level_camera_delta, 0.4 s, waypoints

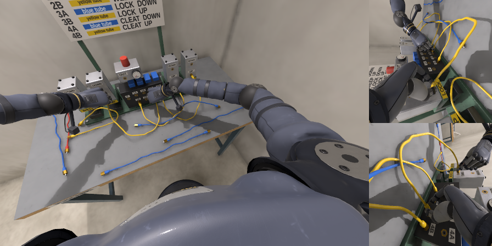R -170 544 493, -24 79 56, -92 0 -40, 0, tips 15 38 123, 16 60 126, 7 45 63, -10 43 56, -22 42 51. L -380 459 405, -24 74 63, -94 -1 -35, 1, tips 16 -34 124, 16 -56 125, 7 -45 63, -10 -43 56, -22 -42 51. Base. Camera 601, 0 85 53, 100 0 0

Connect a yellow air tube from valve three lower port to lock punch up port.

R499502504t501509497i501490497m500500500r500500500l500500500 L502501503500500500499t502482494i502517493m500500501r500500500l501501501
